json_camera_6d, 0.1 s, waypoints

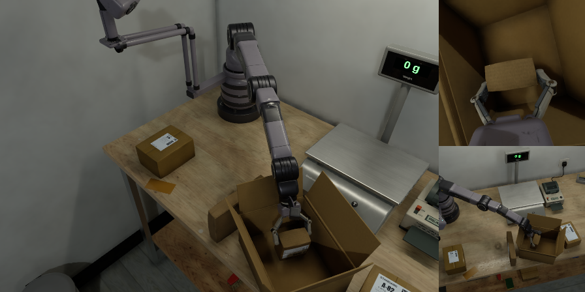R 197 248 884, 16 95 28, -96 22 -20, 82. Camera 851, -3 -75 -66
{"arm": {"position": [0.197, 0.248, 0.884], "rotation": [0.251, 0.236, -0.939, -0.955, 0.219, -0.200], "gripper": 0.082}}

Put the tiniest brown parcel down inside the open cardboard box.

{"arm": {"position": [0.197, 0.247, 0.885], "rotation": [0.250, 0.237, -0.939, -0.955, 0.220, -0.199], "gripper": 0.092}}
